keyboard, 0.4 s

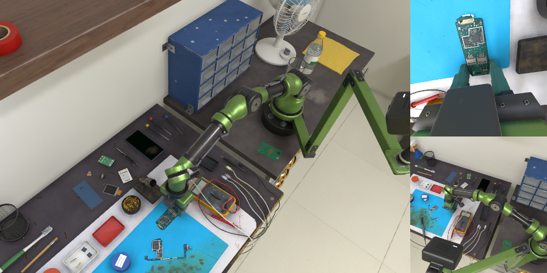R -8 995 453, 0 100 0, -79 0 62, 40. Camera 1018, 7 80 60, 100 -9 0

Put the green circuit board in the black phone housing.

> d2 r45 w5 q10 x14
